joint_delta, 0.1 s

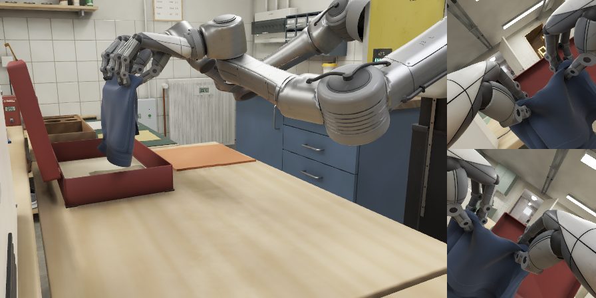R joints 33 51 -29 114 19 -43 45, 739 -242 254, 59 22 -77, 74 23 63, 2, tips 18 48 131, 24 66 136, 7 66 137, -12 57 132. L joints 61 11 -60 92 -12 -76 74, 730 -134 253, 62 -12 -78, -77 11 -63, 2, tips 17 -38 134, 26 -55 136, 6 -59 135, -11 -49 130. Torso joints 712. Base. Camera 867 747 311, -36 -90 -23, -93 37 -1

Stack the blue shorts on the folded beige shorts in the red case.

R493504512469503546485498t503527485i498474489m499484492r500500500 L513477493447476532518498t505460480i493524488m500511494r500502499 B500500500
